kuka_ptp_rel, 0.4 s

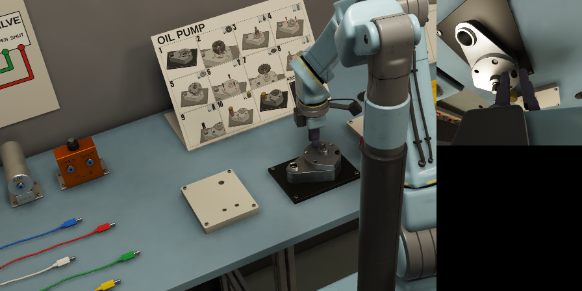R joints 16 21 15 121 -20 45 -82, 467 -26 74, 0 0 -100, 97 -25 0, 16. Torso joints 437. Camera -518 540 972, 75 -25 -61, -40 -91 -12

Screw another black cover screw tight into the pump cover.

PTP_REL {A1 7.30, A2 1.02, A3 8.55, A4 -0.23, A5 -5.50, A6 0.83, A7 -32.75}
GRIP(0.0)
